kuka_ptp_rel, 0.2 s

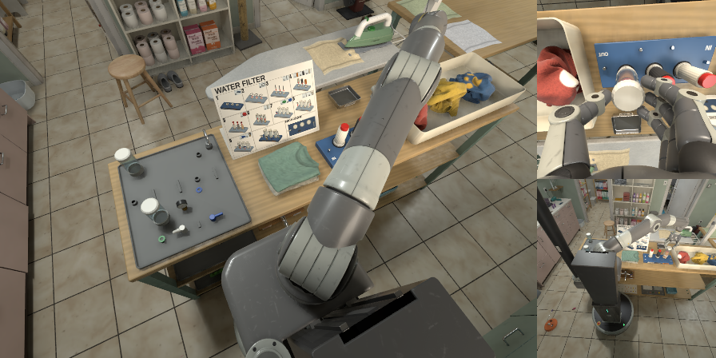R joints 57 66 2 41 -27 88 -165, 477 -628 191, 0 2 -100, 12 99 2, 54, tips 0 -37 176, 30 31 178, 0 41 178, -30 31 178. Torso joints 902. Base. Head -26 60. Camera 0 127 895, 45 -22 -87, -44 -90 0

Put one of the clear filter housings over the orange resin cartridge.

PTP_REL {A1 0.13, A2 0.80, A3 0.22, A4 0.73, A5 0.53, A6 -1.98, A7 0.80}
GRIP(39.7)
SET_ring({ring_x 0.0, ring_y 1.2, ring_z 0.0})
